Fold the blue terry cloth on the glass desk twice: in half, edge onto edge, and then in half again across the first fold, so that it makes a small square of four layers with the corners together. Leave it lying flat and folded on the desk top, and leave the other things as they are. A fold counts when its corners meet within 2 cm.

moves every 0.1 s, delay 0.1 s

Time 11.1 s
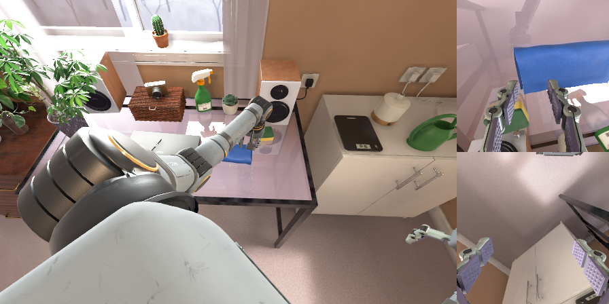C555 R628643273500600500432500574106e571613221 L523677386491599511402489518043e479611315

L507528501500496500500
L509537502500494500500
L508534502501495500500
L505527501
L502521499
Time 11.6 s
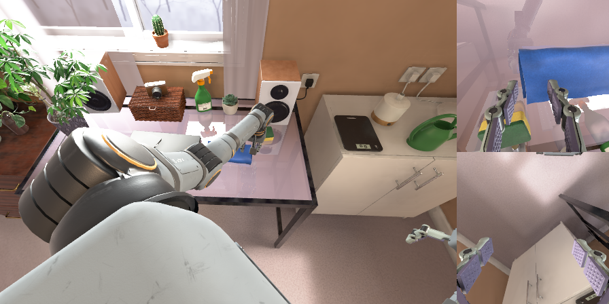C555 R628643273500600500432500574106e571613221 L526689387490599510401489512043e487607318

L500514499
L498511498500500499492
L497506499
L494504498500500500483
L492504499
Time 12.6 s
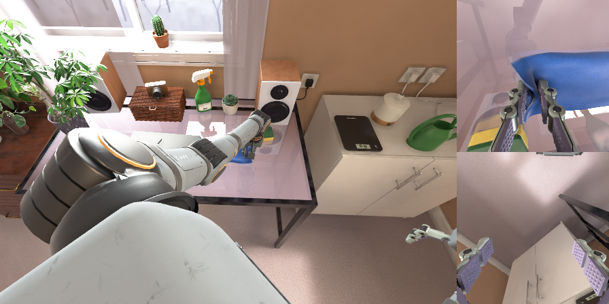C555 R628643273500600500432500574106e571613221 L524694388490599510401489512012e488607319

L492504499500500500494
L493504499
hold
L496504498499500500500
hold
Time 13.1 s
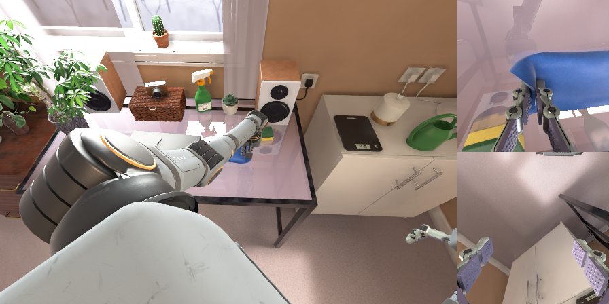C554 R628643273500600500432500574106e571613221 L522694388490599511401489512007e486607319

hold
hold
L495497498
L493489498
L489479500500500499500
L485470501500500497500
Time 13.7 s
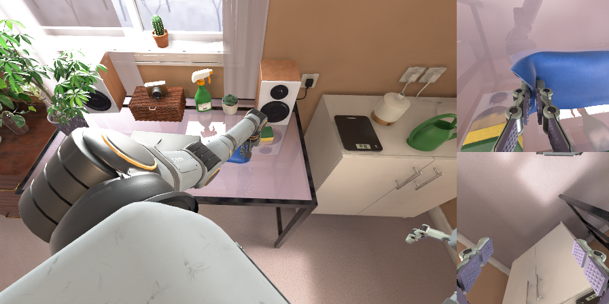C555 R628643273500600500432500574106e571613221 L521691387491599510401489512007e482609317

L476464502499500496500
L468464502499500495500
L460469504499500494500
L458477505499500493500
L469486504
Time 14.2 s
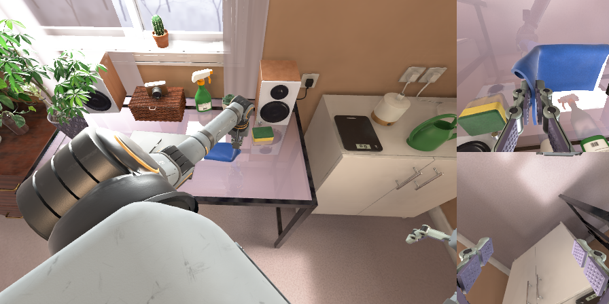C555 R628643273500600500432500574106e571613221 L508678389498599510401497512007e463610317

L483493502
L495497499499500499500
hold
hold
L486500500500501500500
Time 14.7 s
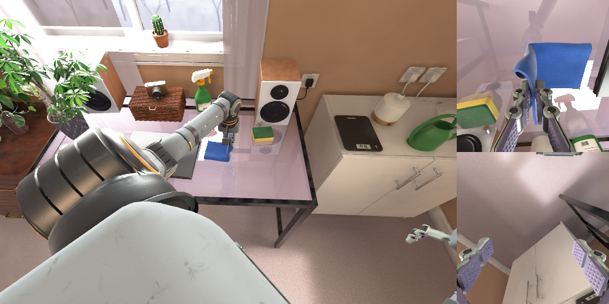C555 R628643273500600500432500574106e571613221 L504676390501600509401499512007e458608318

L472502502
L461508504500501500500
L460515505
L464523505500501500500
L470527505500501500512
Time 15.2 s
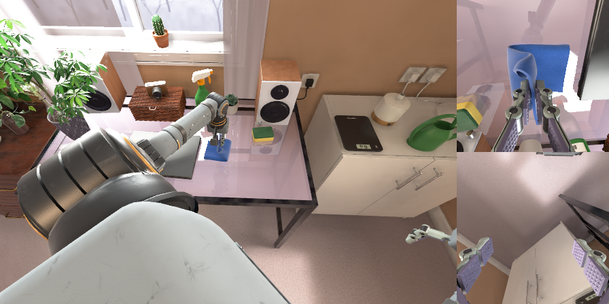C555 R628643273500600500432500574106e572613221 L492680392501600509401499513007e451606319

L479525503
L487520501
L494512499
hold
hold
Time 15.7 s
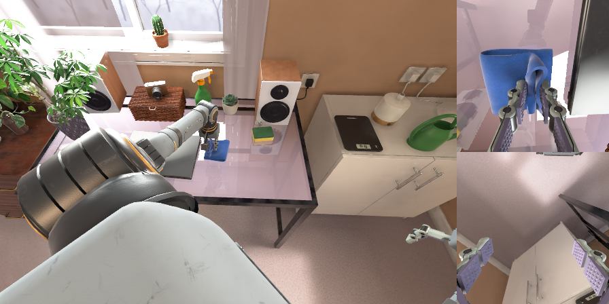C555 R628643273500600500432500574106e572613221 L485690393501600508401500514019e451606319

hold
hold
L500499499
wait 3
L496496499500501500519
L492493499500501500528
L487491500
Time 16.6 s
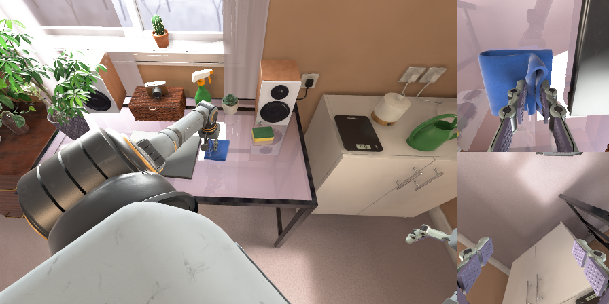C555 R628643273500600500432500574106e571613221 L484689393501600508401499515023e450606319

L485490500501500500528
L485488500
L488484499
L494475497
L502466492499500500525
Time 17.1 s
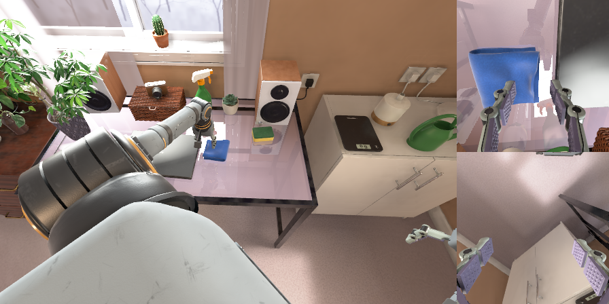C555 R628643273500600500432500574106e572613221 L479684394501600509401499515050e442602319

L513459484
L522458476499500500540
L527464471500500500533
L527472472
L520483480
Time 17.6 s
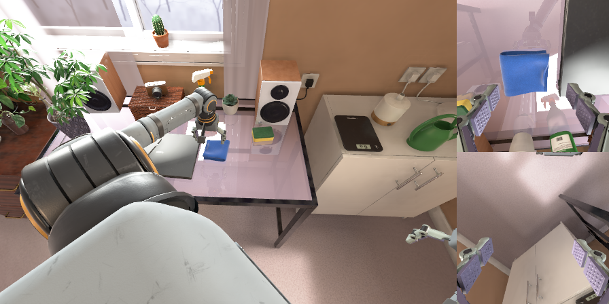C555 R628643273500600500432500574106e572613221 L487668385500600510401499515100e434598319

hold
L503497496
hold
hold
hold
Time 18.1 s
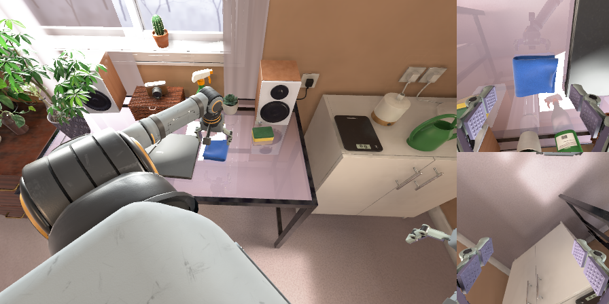C555 R628643273500600500432500574106e572613221 L489667383501600509401499515100e434598318

hold
hold
hold
hold
hold
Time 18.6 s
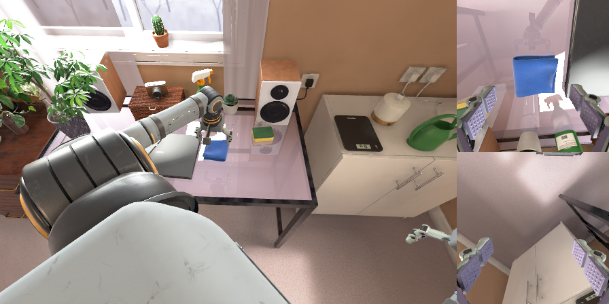C555 R628643273500600500432500574106e572613221 L489667383501600509401499515100e434598318

hold
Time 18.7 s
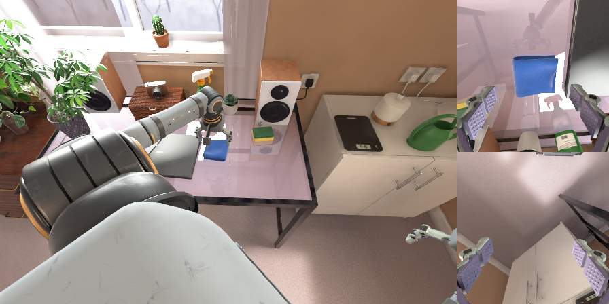C555 R628643273500600500432500574106e572613221 L489667383501600509401499515100e434598318

L500498498
done
